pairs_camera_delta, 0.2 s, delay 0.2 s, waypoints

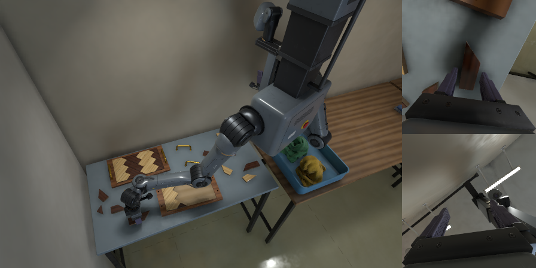R 342 -347 1319, -18 -68 -71, -69 60 -40, 94. L -330 428 1304, -4 66 75, 40 70 -59, 52. Camera 1305, 4 -66 -75

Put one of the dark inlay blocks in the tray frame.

R: position x=+0 y=+0 z=+0 rotation rx=+0.0 ry=+0.2 rz=+0.2 | L: position x=+1 y=+2 z=+5 rotation rx=+0.0 ry=+0.4 rz=+0.4
